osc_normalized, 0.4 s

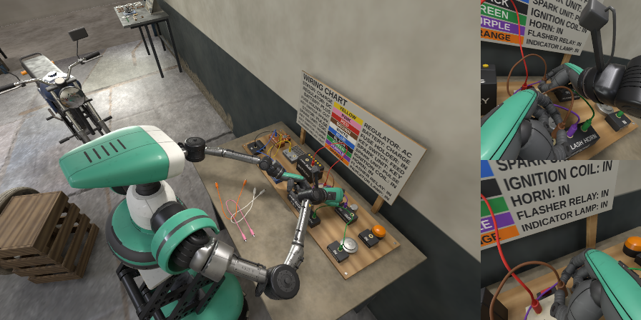R 691 -317 68, 58 39 -72, 58 -82 2, 1, tips 18 35 106, 19 55 108, 6 45 62, -11 43 56, -22 42 50. L 556 -263 82, -33 -76 -56, -90 42 -3, 0, tips 18 -35 106, 19 -55 108, 6 -45 63, -10 -43 56, -22 -42 51. Base. Camera 2 -600 984, 41 56 -72, 75 -66 -8

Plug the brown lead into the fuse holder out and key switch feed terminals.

[0.012, -0.002, -0.024, 0.000, 0.000, 0.000, 1.00, -0.004, -0.037, 0.025, -0.008, 0.030, 0.033, 0.000, 0.000, 0.000, 0.000, 0.000, 0.000, 0.000, 0.000, 0.000, 0.028, -0.004, -0.047, 0.000, 0.000, 0.000, 0.99, 0.000, 0.000, 0.000, 0.000, 0.000, 0.000, 0.000, 0.000, 0.000, 0.000, 0.000, 0.000, 0.000, 0.000, 0.000, 0.000, 0.000, 0.000]
